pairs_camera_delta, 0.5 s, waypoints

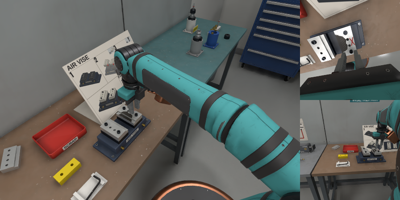R -63 33 741, 0 73 69, 61 -54 58, 24. Camera 1525, 0 -73 -68

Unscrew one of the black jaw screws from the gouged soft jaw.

position x=+6 y=+19 z=+17 rotation rx=+0.0 ry=+0.4 rz=+0.3 grip=-3
